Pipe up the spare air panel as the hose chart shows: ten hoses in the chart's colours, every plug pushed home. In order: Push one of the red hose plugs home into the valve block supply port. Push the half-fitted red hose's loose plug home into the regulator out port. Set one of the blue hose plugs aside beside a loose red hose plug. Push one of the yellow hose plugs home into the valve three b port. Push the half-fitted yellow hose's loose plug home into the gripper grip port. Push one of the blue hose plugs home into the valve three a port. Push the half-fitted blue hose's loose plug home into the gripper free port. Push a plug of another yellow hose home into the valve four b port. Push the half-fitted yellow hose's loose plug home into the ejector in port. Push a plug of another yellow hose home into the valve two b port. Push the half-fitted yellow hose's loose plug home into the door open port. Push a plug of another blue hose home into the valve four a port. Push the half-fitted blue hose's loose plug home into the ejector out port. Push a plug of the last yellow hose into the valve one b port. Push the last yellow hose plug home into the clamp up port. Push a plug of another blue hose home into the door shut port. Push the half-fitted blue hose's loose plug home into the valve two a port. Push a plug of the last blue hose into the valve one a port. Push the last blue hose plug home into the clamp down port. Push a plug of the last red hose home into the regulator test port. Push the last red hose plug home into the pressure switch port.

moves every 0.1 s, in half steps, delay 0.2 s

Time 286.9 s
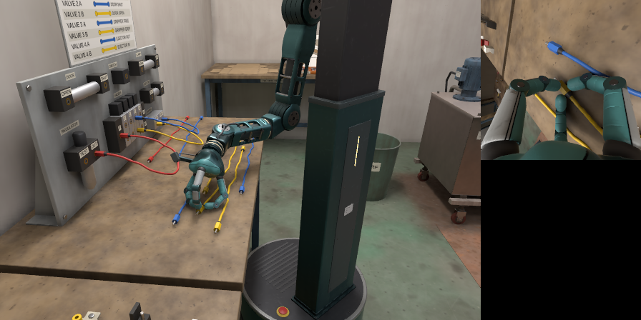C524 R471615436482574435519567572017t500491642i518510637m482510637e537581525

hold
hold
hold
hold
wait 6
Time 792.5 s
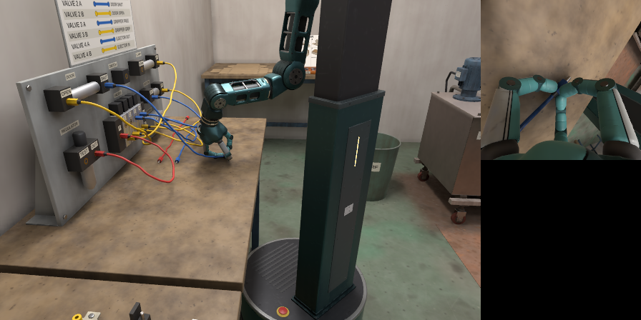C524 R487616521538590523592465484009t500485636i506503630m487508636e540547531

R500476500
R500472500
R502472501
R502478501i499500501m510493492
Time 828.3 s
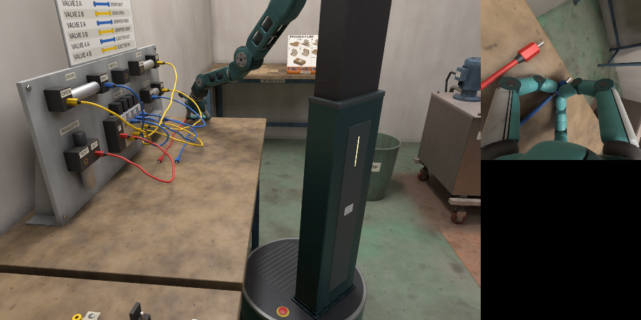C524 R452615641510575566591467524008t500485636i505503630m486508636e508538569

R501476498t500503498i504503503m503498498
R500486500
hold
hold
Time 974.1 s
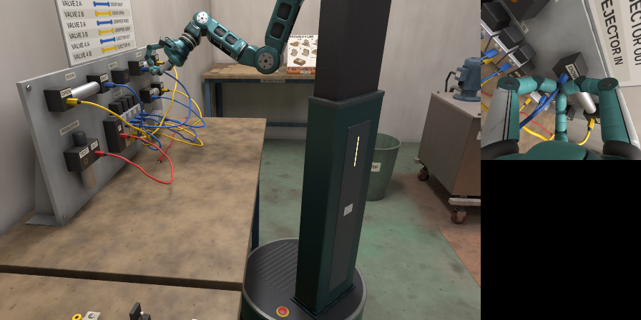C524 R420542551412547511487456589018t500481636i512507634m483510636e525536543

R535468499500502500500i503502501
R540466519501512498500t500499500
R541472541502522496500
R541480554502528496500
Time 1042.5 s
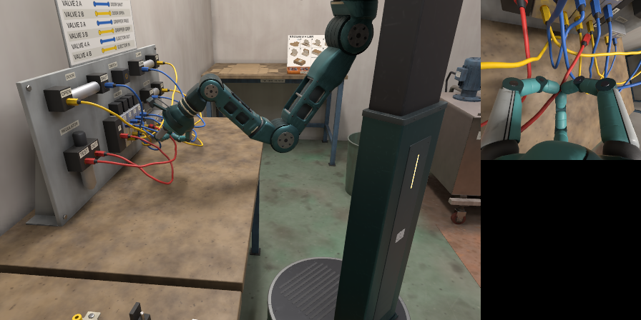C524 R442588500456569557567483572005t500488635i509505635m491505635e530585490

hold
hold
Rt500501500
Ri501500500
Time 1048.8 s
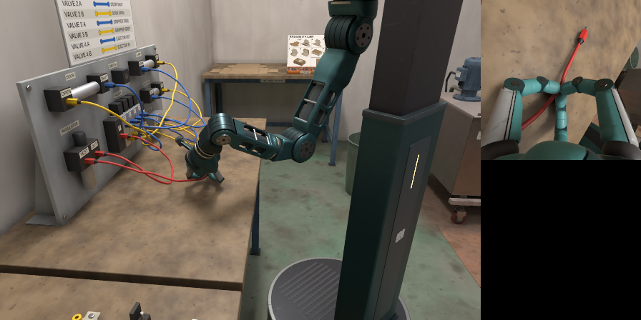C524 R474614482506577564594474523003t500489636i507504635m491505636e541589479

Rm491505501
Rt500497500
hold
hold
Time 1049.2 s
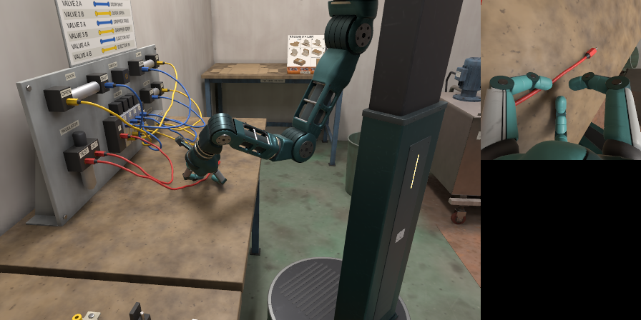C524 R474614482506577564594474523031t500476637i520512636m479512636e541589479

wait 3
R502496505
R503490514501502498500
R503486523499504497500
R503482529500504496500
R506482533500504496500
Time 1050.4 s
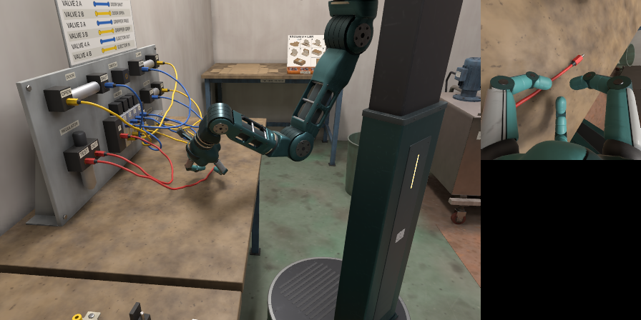C524 R475609490511576564594471519033t500475637i521512636m479512636e540589481

R503476534502506496500
R506486533502506496500
R506500528502504496500
R505512524
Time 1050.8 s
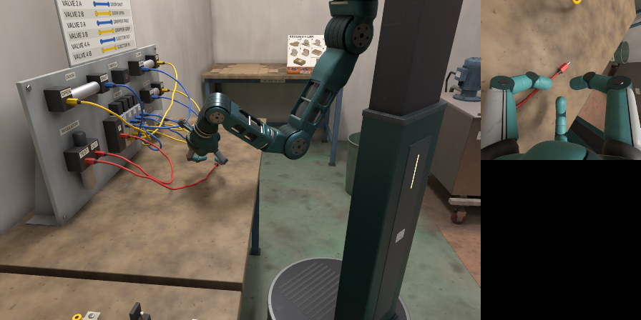C524 R476604497515576564594469515033t500475637i521512636m479512636e537588483

R505520519
R504520512
R501514507
R503508503
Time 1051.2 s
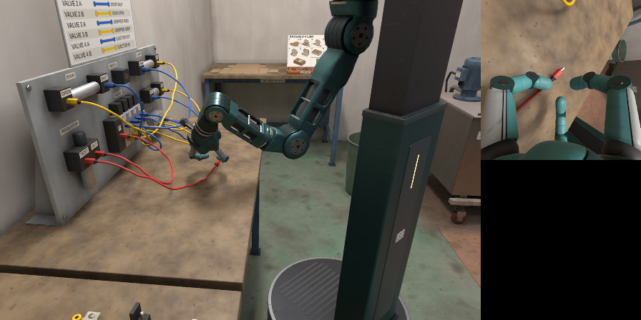C524 R477606502518575564593467513033t500475637i521512636m479512636e538589486

hold
R500500500
hold
R499500502
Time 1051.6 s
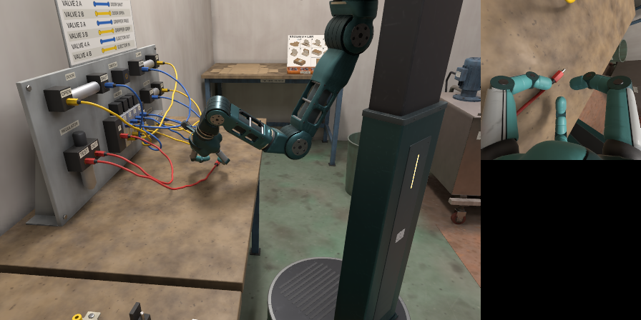C524 R478608503518575564593467513033t500475637i521512636m479512636e539590487

R500504504
R502508510
R505514515500498500500
R503518519500496500500
R503522519
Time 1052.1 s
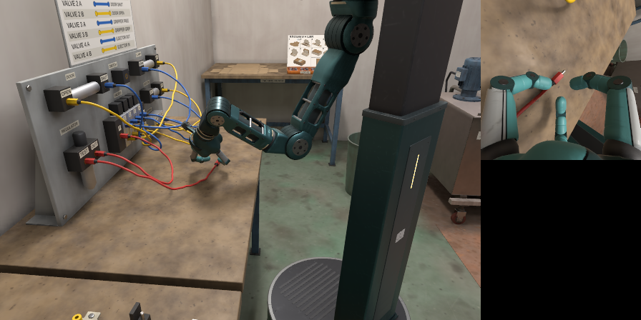C524 R478609505517575564593467513033t500475637i521512636m479512636e540590487

R504524517500498500500
R504522512
R503520508
R501514503
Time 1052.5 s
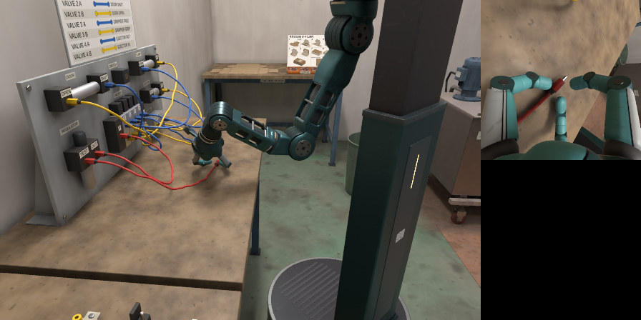C524 R478614508516575564593467515033t500475637i521512636m479512636e543592490

R499508502
hold
hold
Rt500506500i495497500m504497500
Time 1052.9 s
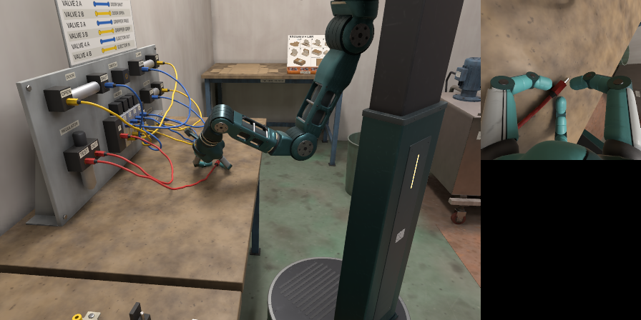C524 R479616509516575564593467515032t500476636i521512636m479512636e545593490

Rt500512500i490494500m509495500
R502508501m510494500
Rt500501499i498499498m502499499
Rt500502497i495497496m505497496
Rt500506494i492496493m509495492
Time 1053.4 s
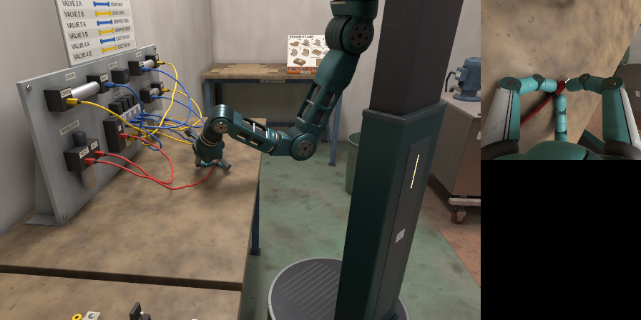C524 R479616509516575564593467516016t500485637i514508637m485509636e545593490

R499504502m509495494
R499504502500498500500t500508496i494496496m509495495
Ri498499500
R499504502502500501500t500508495
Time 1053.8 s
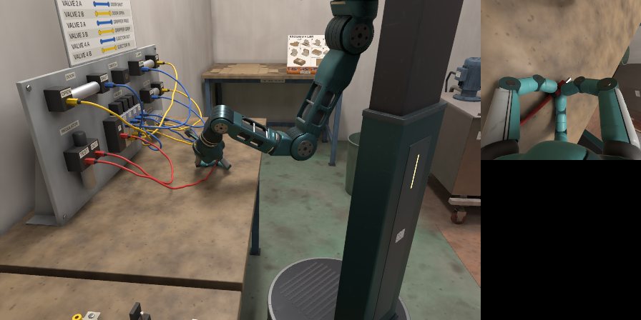C524 R479616509516575564593467515010t500484635i507504631m486508634e545593490

Ri499500500m509494494
hold
hold
hold
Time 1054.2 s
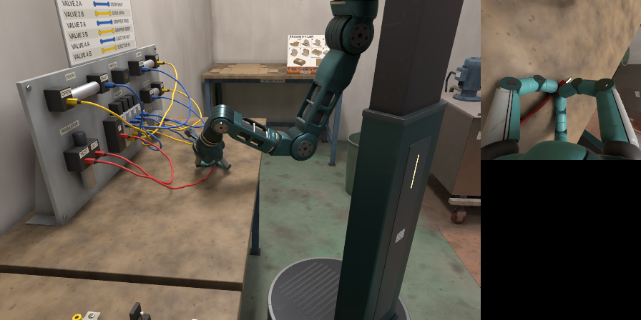C524 R479616509516575564593467516008t500485636i505503630m486508635e545593490

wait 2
R499496502
R499490502
R499478502t500506496i501500501m508495496
R500470500t500505497i502501502m506496497
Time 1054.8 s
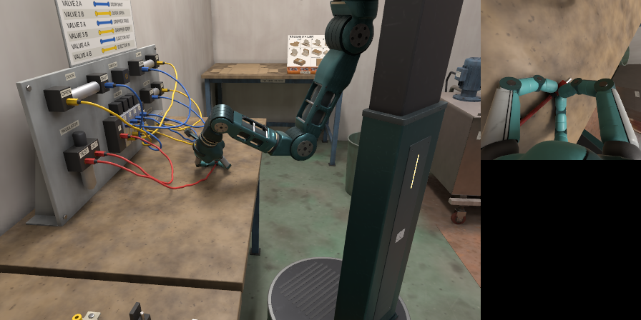C524 R479616509516575564593467516008t500485636i505503630m486508635e545593490

R501470498m506496497
R501478498t500503497i503501502m504497497
R500488500t500503498m503497498
Rm503498498
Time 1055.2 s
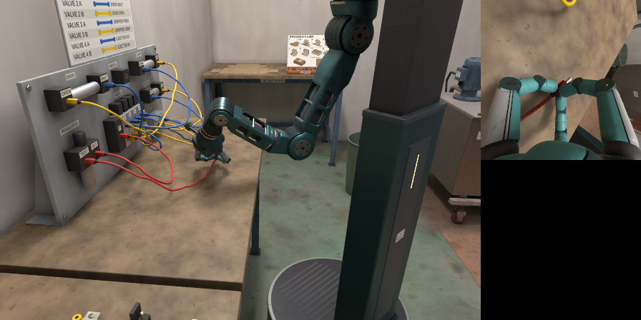C524 R479610509515575564593467516009t500485636i506503631m486508636e543592490

Rt500503498i503501502m503498498
Rm503497498
R500498500
hold
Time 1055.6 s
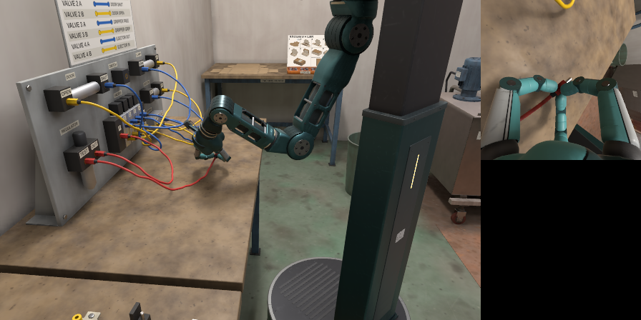C524 R479609509516575564593467516011t500485636i508505633m486508636e542592490

R500500500
hold
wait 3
R498488499500498500500
R496472498500494500500
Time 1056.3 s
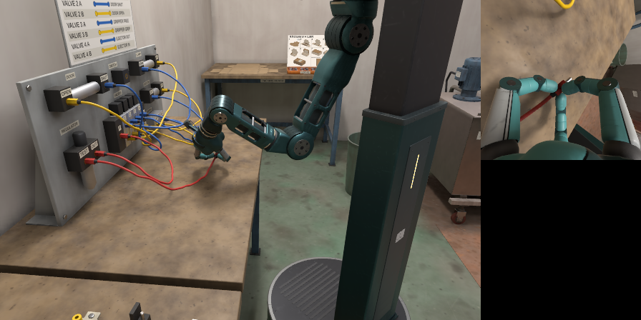C524 R479609509516575564593467516012t500485636i509505633m486508636e542592490

R491452496502484501500
R486440496506474502500
R484434496507470503500
R484432496507468503500
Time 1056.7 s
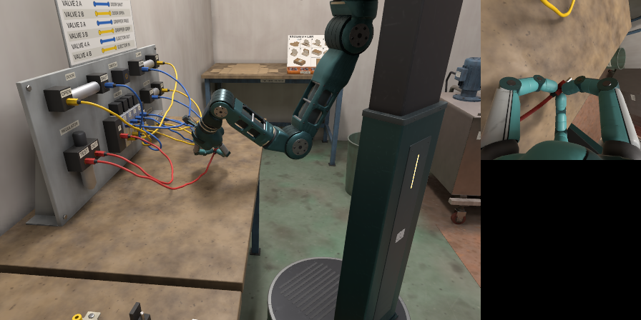C524 R477603509511575566592467521012t500485636i509505633m486508636e540591489

R485432494509466504500i499500500m504496497
R485434494509466504500m504496497
R483438493509466504500m504496497
R481440494510466506500t500504498i499499499m505496496
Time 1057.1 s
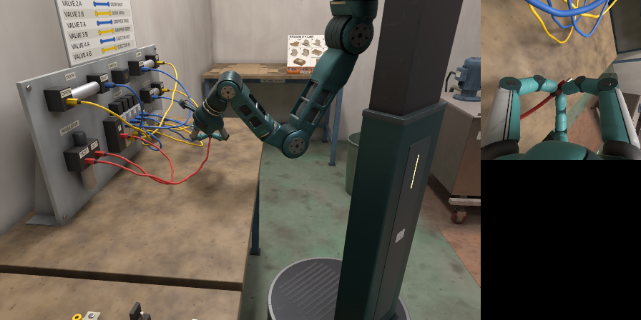C524 R474588508492570571585468541012t500485636i509505633m486508636e538589487

R474442496508466508500t500505497i498498498m506495495
R469442496505466509500m506495495
R461448499502468510500t500507497i497498499m508494495
R452450502498468510500i499499500m507494495
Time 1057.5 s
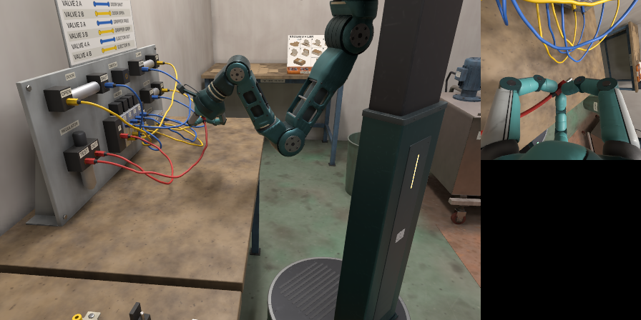C524 R468575506470565570573468560011t500485636i508505633m486508636e534587486

R443454507494468510500t500506496i500499501m507494495
R437460511490468509500m508494494
R435462516489468506500t500506495m508493494
R434462518489468506500m508493494
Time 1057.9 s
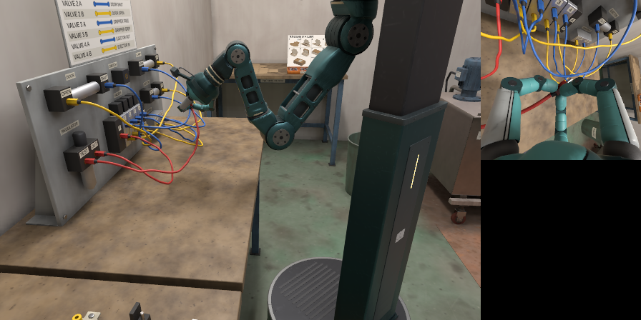C524 R458564506449562560558474577009t500486637i506504632m486508636e526582490

R437464521491468507500t500507495i499499501m509492493
R439466522491468507500t500508494i498498500m510492492
R442470524491468505500m511491491
R448472526491466505500t500509494m511491491
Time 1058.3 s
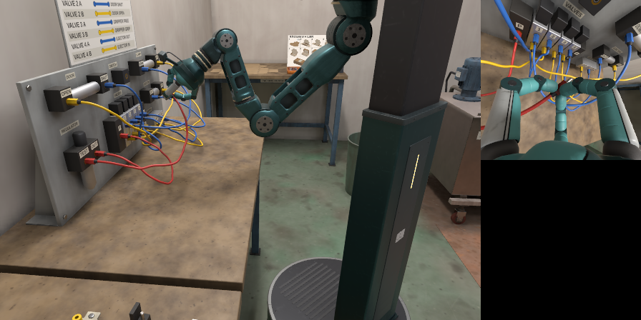C524 R443556509434563541539482590009t500485637i506504632m486508636e517575501

R455476525491466505500i499499500m511491491
R461478521491466505500t500508494i500499501m510491491
R470478516491468505500t500505496i504502504m507493494
R475480513491468507500i505502504m506493494
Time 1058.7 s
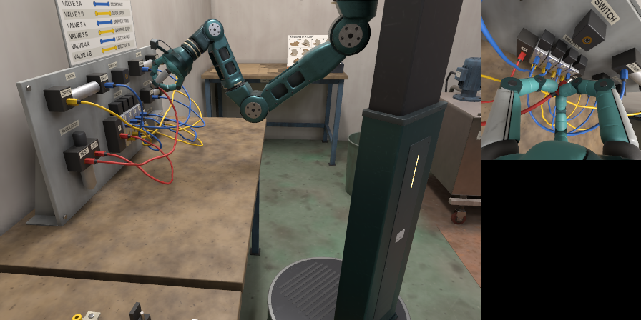C524 R431549514425563519516489598008t500486637i505503631m486508637e511567513

R473484513491470507500m506493494
R471488512492474508500t500506495i503501503m506493494
R469494511493482506500i500500501m507492494
R470500509494488504500i499499500m507492493
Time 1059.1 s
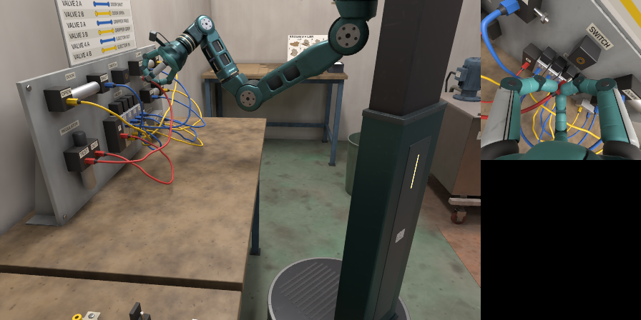C524 R424545516420560497493496600010t500485637i508505633m486508637e509561522

R474504506497494503500t500507495i499498500m507492494
R481508505499498502500m507492493
Ri499499500m507492493
Ri499499500m507492493
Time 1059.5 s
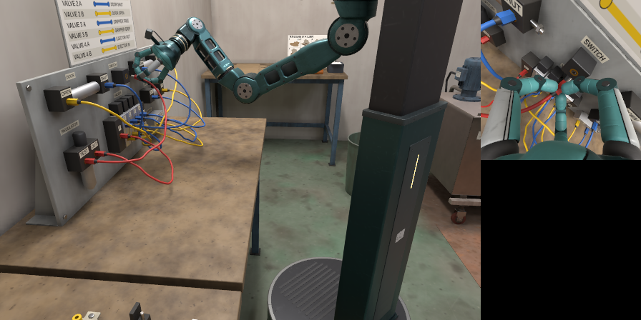C524 R418545518419557486483500599011t500485637i509505634m486508637e507556526

Rm507492493
R500500500i500499500m507492493
Ri500499500m507492493
Rm507492494
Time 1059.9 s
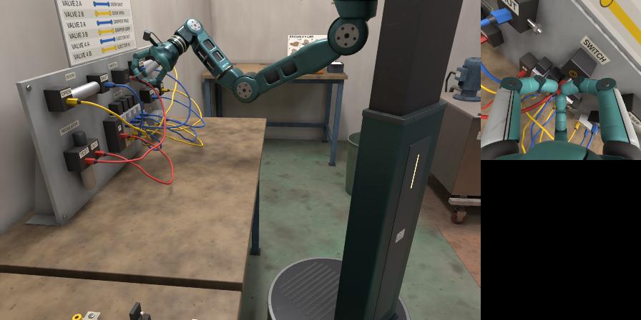C524 R416545518419557486483499598010t500486637i508505634m486508636e507556526

Ri500499501m507492494
Ri500499501m507492494
Ri500499501m507492493
Ri500499501m507492493
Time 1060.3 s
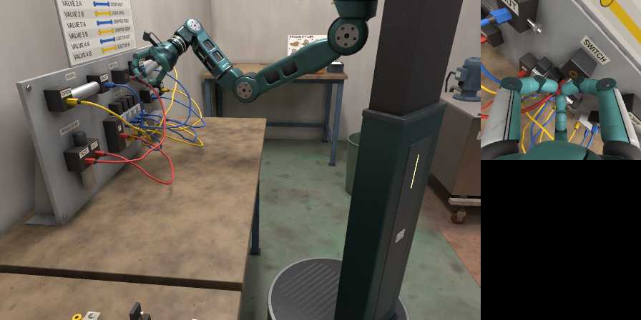C524 R416546518419557486483499598010t500486637i508505633m486508636e507556526

Ri501499501m507492493
Rm507492493
Ri501500501m507492493
Ri501500501m507492493
